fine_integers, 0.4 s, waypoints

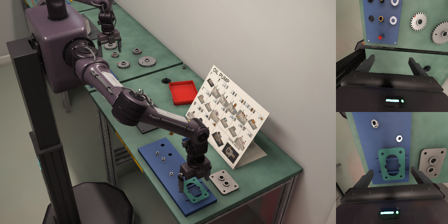R 336 -569 53, 1 1 -100, 100 1 1, 109. L 371 353 172, 0 0 -100, 100 1 0, 98. Base. Camera -247 -1406 1256, 37 68 -63, 87 -49 0
33634,-56857,5293,-22095,-22278,-198,10906,37084,35290,17190,22108,22300,41,9754,0,0,0

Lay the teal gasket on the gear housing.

33907,-56414,1781,-22097,-22306,2,10906,37102,35342,17168,22109,22302,43,9754,-17,-3,-1
